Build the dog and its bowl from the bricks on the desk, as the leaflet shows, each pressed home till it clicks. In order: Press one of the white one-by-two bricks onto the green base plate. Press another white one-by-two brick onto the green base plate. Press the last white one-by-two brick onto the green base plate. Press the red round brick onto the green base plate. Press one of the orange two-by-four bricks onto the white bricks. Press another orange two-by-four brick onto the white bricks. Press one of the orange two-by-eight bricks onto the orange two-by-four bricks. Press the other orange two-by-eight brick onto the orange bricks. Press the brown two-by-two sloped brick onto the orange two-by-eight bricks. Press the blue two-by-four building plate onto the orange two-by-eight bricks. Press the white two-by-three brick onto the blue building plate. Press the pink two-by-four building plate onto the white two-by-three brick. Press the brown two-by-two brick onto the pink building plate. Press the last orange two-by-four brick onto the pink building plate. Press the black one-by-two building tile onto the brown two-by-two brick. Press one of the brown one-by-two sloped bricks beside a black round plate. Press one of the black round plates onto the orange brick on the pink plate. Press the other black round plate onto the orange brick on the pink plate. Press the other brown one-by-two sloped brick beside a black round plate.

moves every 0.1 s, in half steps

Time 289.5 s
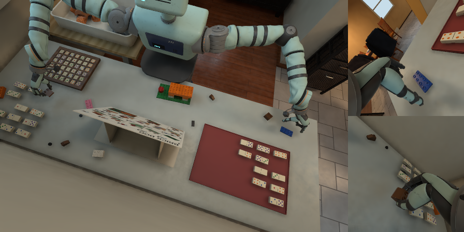C566 R345696363500600499446500416027t512520604i517559605m504560605e368623451 L661699324503600498421503561060t513510603i513411604m505463568e629634410

Lm501502494
Lm500500495
R504496500500498500500 Lt500491500i500505501e501508498
R512496497500494500500 L499498502500506500500t500487496i500510499
R527494493500486500500 L500500500500514500500t500484489i500511494e503524508
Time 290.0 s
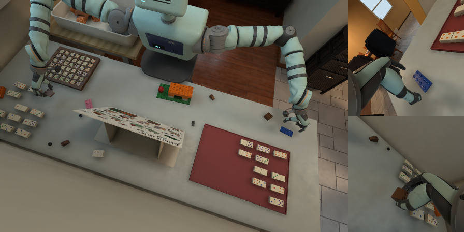C566 R347696363500600500448500414027t512520604i517559605m504560605e368623451 L661699324503600498423503564046t513500602i513420604m505463562e629635411

R546492486500478500500 L501500498500522500500t500488487i500512487e502538514
R560492479500474500500 L503502499498528499500t500492492i500511489e501544516
R564494474500470500500 L503502499498530499500t500496496i500503494e501546516
R564490474500468500500 L500502500500532500500t500497499i500503498e501546512
R566490475501468498500 L500502500499532502500t500498499i500503499
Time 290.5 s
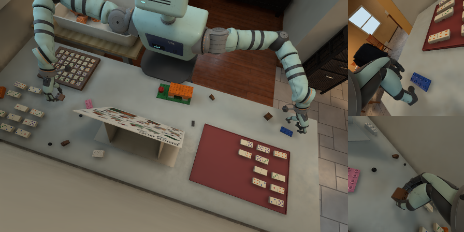C566 R362694357500600500470500404027t512520604i517559605m504560605e367626449 L661700324503600497441504581029t513489591i513431592m505463562e629647415

R565492477501468498500 L500504500499532502500i500501499
R561492482500468500500 L500502500498534499500i500501500
R557492491498468499500 L500502500498534499500
R549490503498468499500 L500502500500532500500
R544492509501468498500 L500504500500532500500t500501500
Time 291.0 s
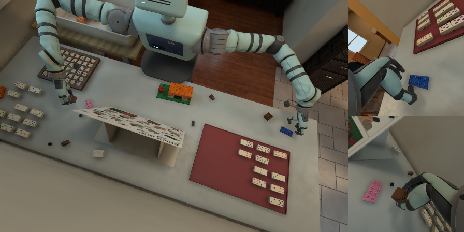C566 R378692353499600500501500400027t512520604i517559605m504560605e365630446 L661702323501600496469504595027t513487591i513433592m505463562e629653416

R542492510501468498500 L500504500498532499500
R542490510501468498500 L501502498498532499500
R543490511500468500500 L501502498500532500500
R544492509500470500500 L500502500500532500500
R544492509501470498500 L500500500500534500500
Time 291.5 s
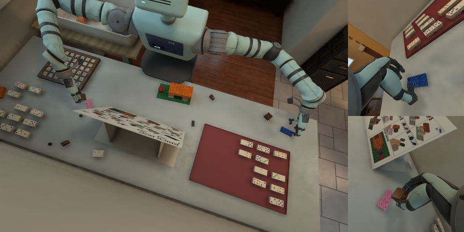C566 R391690355499600500533500406027t512520604i517559605m504560605e365630446 L661703322500600495503505600027t513488591i513433592m505463562e628660411

R543492511501468498500 L500500500500534500500
R542492510498468499500 L500502500500532500500
R542492510498468499500 L500502500498532499500
R543492511501468498500 L501502498498532499500
R542492510501468498500 L501502498500530500500
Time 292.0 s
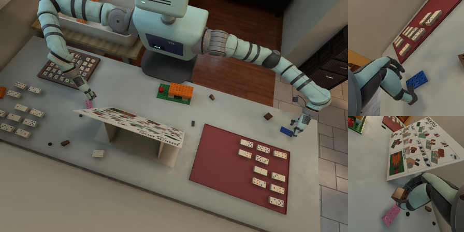C566 R403689357500600500560500420027t512520604i517559605m504560605e364634443 L661705322498600494534506594027t513488591i513433592m505463562e628664402

R542492510500468500500 L498500499500528500500
R542492510500468500500 L498500499500524500500
R542492510500470500500 L500498500501516498500
R543492511501470498500 L499498502501508498500
R543492513501468498500
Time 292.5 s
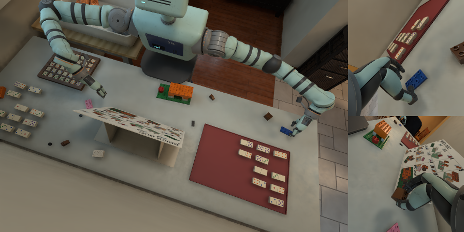C566 R415687359500600500581500442027t512520604i517559605m504560605e363640437 L661706321498600495548505587027t513488591i513433592m505463562e627664395

R541492512500468500500
R541492512500468500500 L499496502500500500500
R545492512501468498500
R550492512500468500500
R554492512500470500500
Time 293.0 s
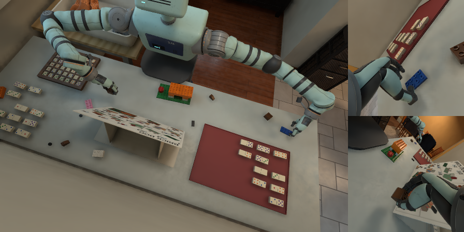C566 R428685362499600500595501469027t512520604i517559605m504560605e363646427 L661706321498600495549505587027t513488591i513433592m505463562e626664394

R559492511501470498500
R559492511501468498500
R559490511500468500500
R559492511500470500500
R559492510499470497500
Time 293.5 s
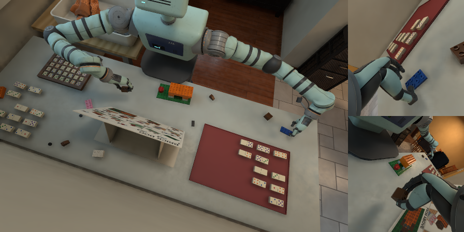C566 R445684364499600500600501499027t512520604i517559605m504560605e368652410 L661706321498600495548505587027t513488591i513433592m505463562e627664395

R559492510499468497500
R559492511500468500500
R559490511500468500500
R559490511501468498500
R560492512501470498500t503514497i500491498m499496499
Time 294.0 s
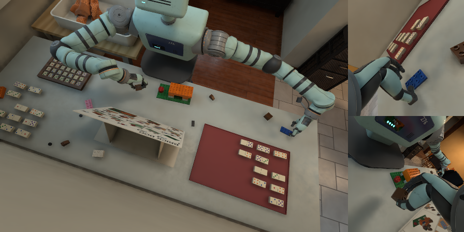C566 R462682366500600501596500529027t512520604i517559605m504560605e378655392 L662706321498600495548505587027t513488591i513433592m505463562e627664395

R560492512498470499500
R559490511498468499500
R559490511500468500500
R559492511501470498500
R559492510499470497500
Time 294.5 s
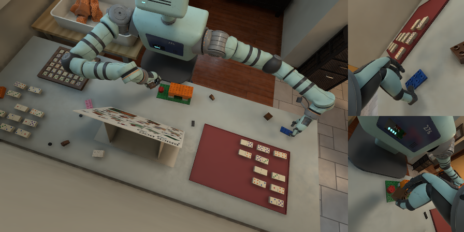C566 R479681368500600501583500556027t514520605i518559605m503560605e393655376 L662706321498600495548505587027t513488591i513433592m505463562e627664395

R559492510498468499500t500514496 L498494504
R559492511498468499500
R561494510500470500500
R565496508500470500500
R569502507501470498500
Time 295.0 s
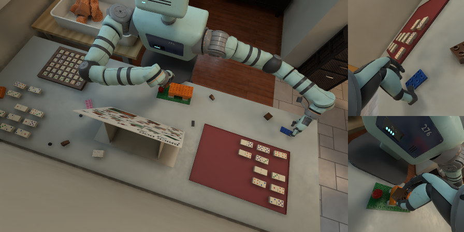C566 R497680370499600501562500579027t513520604i518559605m503560605e414653365 L662706321498600495548505587027t513488591i513433592m505463562e627664395

R573506505501470498500
R575508504498468499500
R578506503498468499500
R578506503500470500500
R578508503500470500500
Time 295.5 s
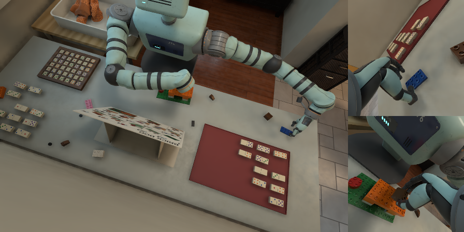C566 R519683370498600502535499594027t513520604i518559605m503560605e441651361 L662706321498600495548505587027t513488591i513433592m505463562e627664395

R567514502498472499500
R551526504498478499500e571498513
R530532503498488499500
R511528501t500514496e517504506
R502518501
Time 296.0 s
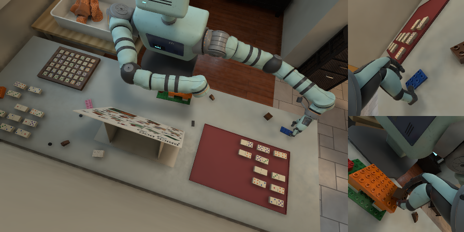C566 R529690370497600501522499598027t513520604i518559605m503560605e457651363 L662706321498600495548505587027t513488591i513433592m505463562e627664395

hold
hold
hold
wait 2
R497498503
R496498505 L495494502
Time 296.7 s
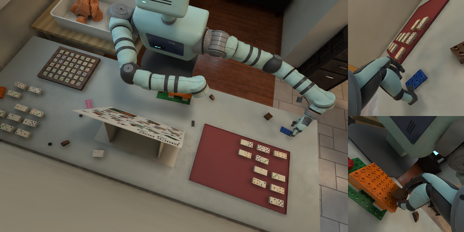C566 R529691370498600501522500597027t512520604i518559605m503560605e457651364 L662706321498600495548505587027t513488591i513433592m505463562e627664395

hold
hold
hold
L498496504
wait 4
R497498501501498498500e504492500
R498498499503498499500
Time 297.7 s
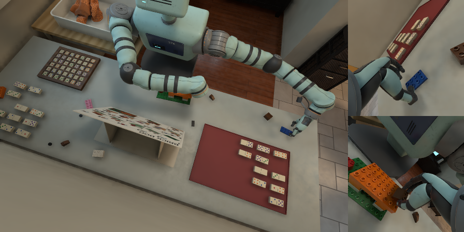C566 R528691370498600502522499598027t512520604i518559605m503560605e457651363 L661705321498600495548505587027t513488591i513433592m505463562e627664395

Re504490500
R499500502501500498500t500513497
hold
hold
hold
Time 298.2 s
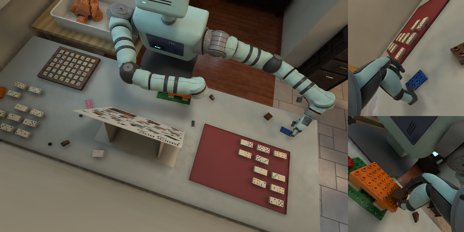C566 R529691370499600502522498598027t511520604i518559605m503560605e457650363 L661705321498600495548505587027t513488591i513433592m505463562e627664395

hold
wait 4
Re504490500
R497496501502502501500
Re502488501
R498498504499502502500
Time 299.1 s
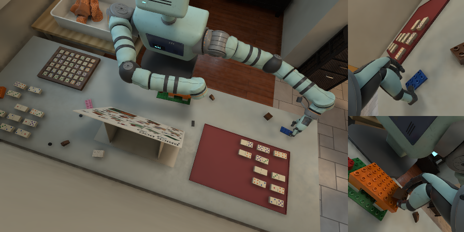C566 R528691370498600503522497597027t511520604i518559605m503560605e457648363 L661705321498600495548505587027t513488591i513433592m505463562e627664395

Re504488500
R498500504t502513497m501496499
Re504488502
R499500502
R499500502e504492502
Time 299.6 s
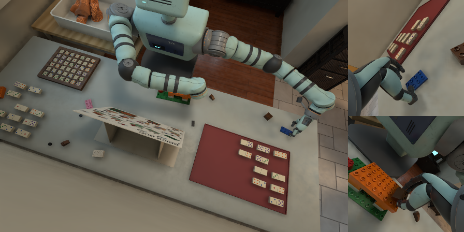C566 R528692370498600503523498597027t512520604i518559605m504560605e457644363 L661705321498600495548505587027t513488591i513433592m505463562e627663395

hold
R499502502
hold
R497502503
R498504504
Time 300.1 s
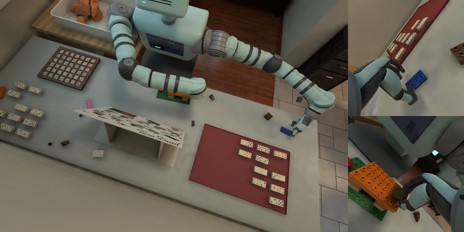C566 R528692370498600503523498597027t512520604i518559605m504560605e457644363 L661705321498600495548505587027t513488591i513433592m505463562e627664395

R499506502
hold
R497506503
Re502498501
R498506504
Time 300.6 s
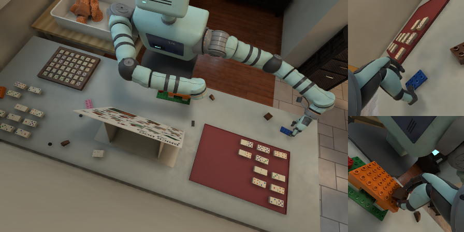C566 R528693370498600503523498597027t512520604i518559605m504560605e457644363 L661706321498600495548505587027t513488591i513433592m505463562e627664395

R498506504
hold
R499508502
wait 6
Rt503514497
Rt502512498i500492498
R497504503t501505499i500497499m500499500
R497500503t499500500i500501500m500501500
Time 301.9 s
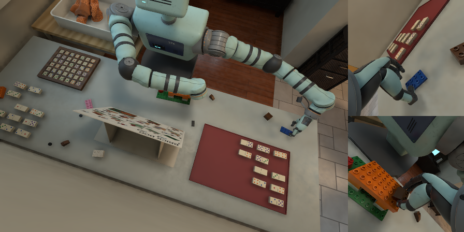C566 R529693370498600503523498597027t512520604i518559605m504560605e457644363 L661706321498600495548505587027t513488591i513433592m505463562e627664395

R497498501t500499500i500501500
Rt500498500i500502500m500502500
R498494504t500498500i500502500m500502500
R498490504t500496500i500504500m500504500
R499484502i500503500m500502500e502504501
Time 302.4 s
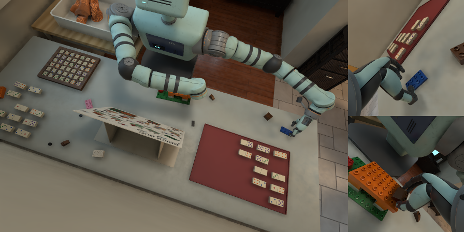C566 R528692370498600503523498597034t512517604i518563605m504563605e457643363 L661705321498600495548505587027t513488591i513433592m505463562e627664395

R497478501t500497500
R492478503499498497500t501498500i500501500m500501500
R485482504495498496500
R484488501497498497500
R488492503498498499500i500501500
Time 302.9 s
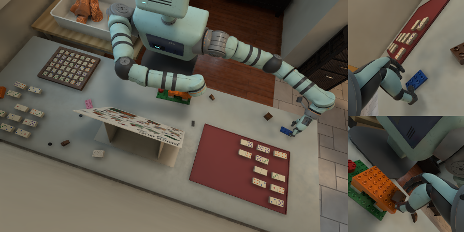C566 R526688370500600501522499598039t513514604i518565605m504565605e454642362 L661705321498600495548505587027t513488591i513433592m505463562e627664395

R494494504498498499500t500499500
hold
R499498502
hold
Rt500502500i500499500m500499500
Rt500505500i500495500m500496500
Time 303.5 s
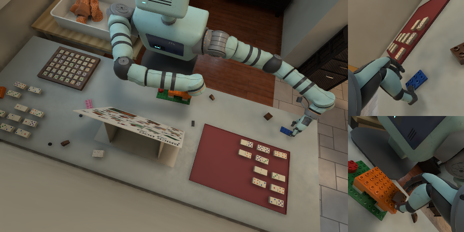C566 R526688370500600500521500598039t513514604i518565605m504565605e453642362 L661705321498600495548505587027t513488591i513433592m505463562e627664395

hold
R497498501t500504500i500496500m500496500
R497498501500502500500t500504500i500496500m500496500
R497498503t500504500i500496500m500496500
R497500503500500500500t500504500i500496500m500496500
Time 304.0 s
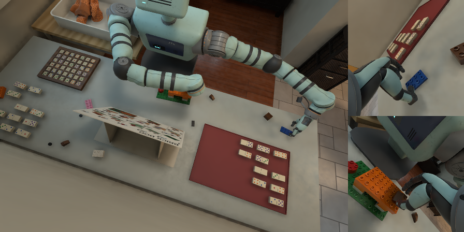C566 R525688370500600500522500598025t513520604i518558605m504558605e453642362 L661705321498600495548505587027t513488591i513433592m505463562e627664395

Rt500504500i500496500m500496500
R499500502t500504500i500496500m500496500
R501502503t500504500i500496500m500496500
R498502504t500504500i500496500m500496500
R498502504t500504500i500496500m500496501
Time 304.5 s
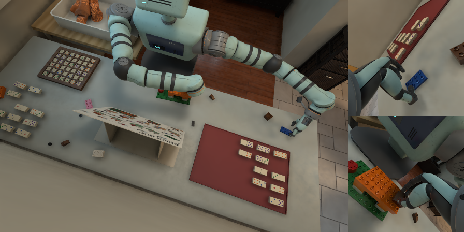C566 R525689370500600501521499598013t513526604i518552605m504552604e453642362 L661705321498600495548505587027t513488591i513433592m505463562e627664395

R497504501t500504500i500496500m500497501
R498504499t500504500i500496500m500497501
R498506499t500504500i500496500m500496501
R498508499t500504500i500495500
Rt500505500i500495500m500497501
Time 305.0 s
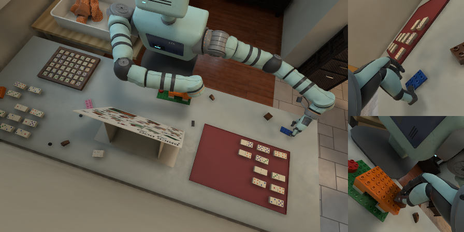C566 R525690370500600501521499598001t513532605i518546605m504546604e453643362 L661706321498600495548505587027t513488591i513433592m505463562e627664395

R499504502t500505500i500495500m500496501
Rt500505500 L498496504
R497504501t500503499i499497499m500501501
R497506501t500509497i499493497m499500500
R498508499t501514494i499490496m500498499
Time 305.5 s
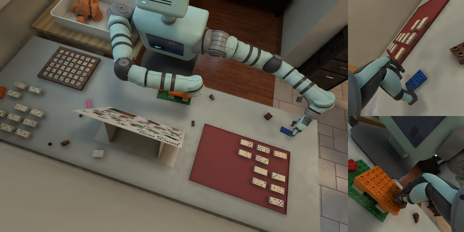C566 R526690370500600501521499598000t512536604i518542605m503541603e453644362 L661706321498600495548505587027t513488591i513433592m505463562e627664395

R496508498t502515494i499490496
hold
R497508501
hold
R497510501
R498512499
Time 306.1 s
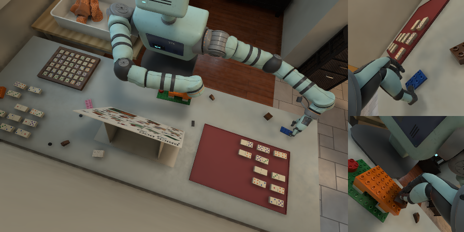C566 R526691370501600500521499598000t513537604i518542605m504540602e453644362 L661705321498600495548505587027t513488591i513433592m505463562e627664395

R498512499
hold
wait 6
R498504499
R498494499
R497484501
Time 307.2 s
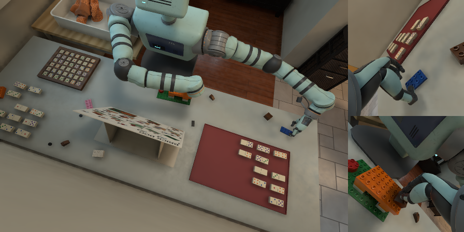C566 R525690370500600500521500598000t512538604i518542605m504541603e453644362 L661706321498600495548505587027t513488591i513433592m505463562e627664395

R498478504
R498482504
hold
hold
hold
R497488503t502511495i498491496 L497512501
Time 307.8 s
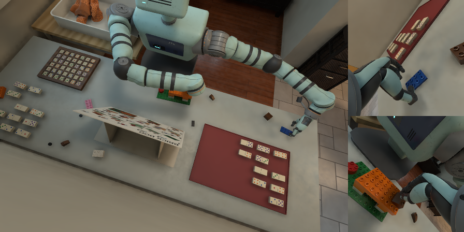C566 R525687370500600500521500598000t512538604i518542605m504541604e453642362 L661706321498600495548505587027t513488591i513433592m505463562e627664395

R489478504500502500500t501501499i499501500m500507502 L496526500
R468476503500512500500t501481502i501519502m500521503 L496530500500502500500
R445480501500522500500t501468501i501531500m500531502 L496526500
R428482500500528500500t500469500i500527499m500524500 L496514500
R417484499500530500500t500480499i499517498m500516499
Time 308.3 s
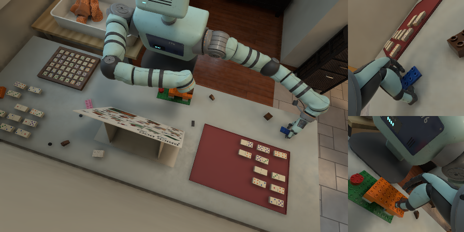C566 R515682370500600500535500594044t513512605i518569606m504569606e438639361 L661713320497600495549505587027t513488591i513433592m505463562e625668393

R413488502502532501500
R412488504502532501500
R411488501502532501500t500499500i500501500
R412490500502532501500e397492537
R410496499500532500500
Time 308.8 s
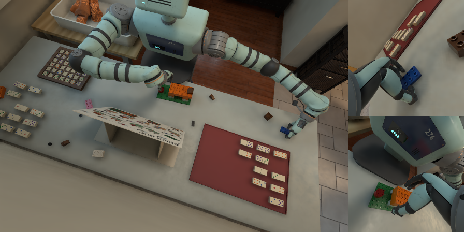C566 R493680369501600500559500580060t513503604i517575605m503576605e408638368 L661713320497600495549505587027t513488591i513433592m505463562e625668393

R408502500496530498500
R408506500496530498500
R406508499496530498500
R406510499495528498500
R406508499494528499500
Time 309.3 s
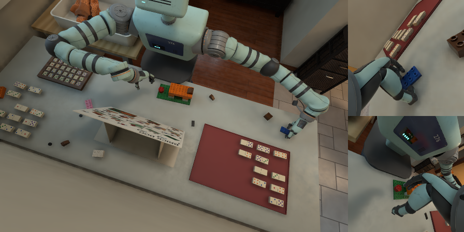C566 R466682369503600495581501558060t513503605i518575605m503576605e382640387 L661713320497600495549505587027t513488591i513433592m505463562e625668393

R406508499494530499500e433492593
R408508500495530498500
R407508501495528498500
R406508499494528499500
R407508497494528499500
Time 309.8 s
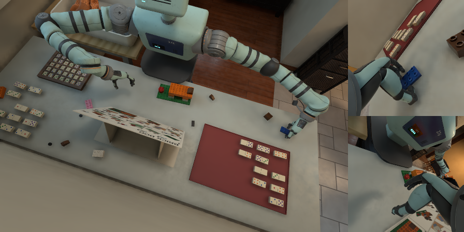C566 R440684368503599488594501533060t513503605i518575605m503576605e367637414 L661713320497600495549505587027t513488591i513433592m505463562e625667393

R408508500495528498500
R410508500493530497500
R410508499492530498500
R412508495494528499500
R416508490494524499500
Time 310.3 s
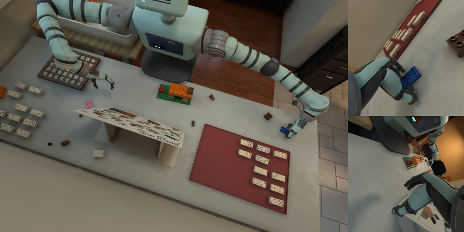C566 R415687367501598481600500506060t513503605i518575605m503576605e364632437 L661713321497600495549505587027t513488591i513433592m505463562e625668393

R429510468491518500500
R441512442488510501500
R448514430488506501500
R452512427487504500500e497526454
R454510428486504502500
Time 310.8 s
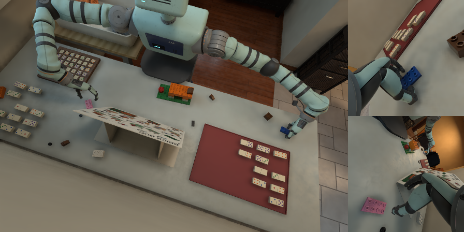C566 R398691351500596472600499496060t513503605i518575605m503576605e363636433 L661713320498600495549505587027t513488591i513433592m505463562e625667393

R454510428486506502500
R454512426486506502500
R455514425486504502500
R462512425487504500500
R473510424488504501500e516530437
